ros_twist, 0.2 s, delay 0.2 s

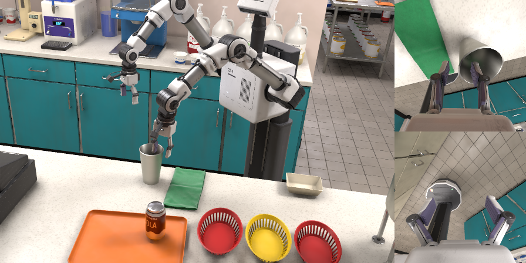R 548 -281 1050, 0 0 -100, 0 -100 0, 96. L 652 155 1031, 5 -9 -99, 50 -86 10, 45. Camera 1460 1384 1904, -55 -69 -47, -80 60 6

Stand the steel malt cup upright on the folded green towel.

right_twist: {linear: {x: 0.000, y: 0.000, z: 0.000}, angular: {x: 0.00, y: 0.00, z: 0.00}}
right_gripper: {position: 0.096}
left_twist: {linear: {x: 0.000, y: 0.002, z: -0.033}, angular: {x: 0.00, y: 0.00, z: 0.00}}
left_gripper: {position: 0.045}
